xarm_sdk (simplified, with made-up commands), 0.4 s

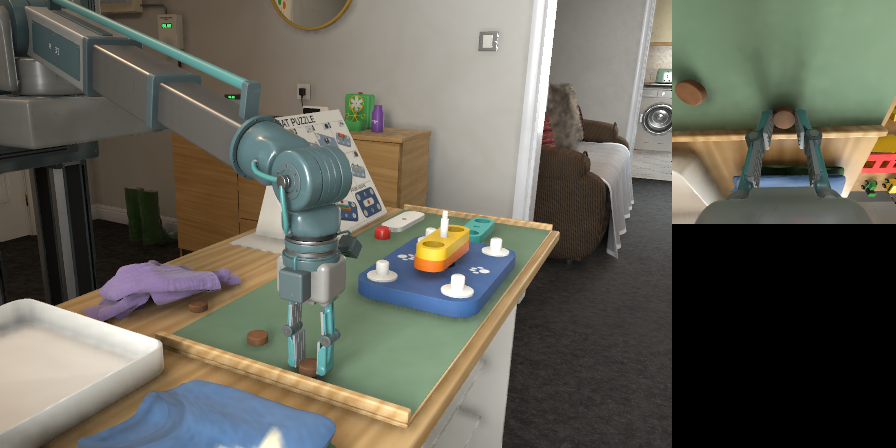R 806 -266 32, 0 0 -100, 100 -5 0, 28. Camera 1121 -847 389, -42 87 -27, 90 44 1
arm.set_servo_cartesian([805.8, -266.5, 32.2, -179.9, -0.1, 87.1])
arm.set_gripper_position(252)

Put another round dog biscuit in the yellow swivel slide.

arm.set_servo_cartesian([813.3, -202.0, 78.0, -179.9, -0.1, 87.1])
arm.set_gripper_position(233)
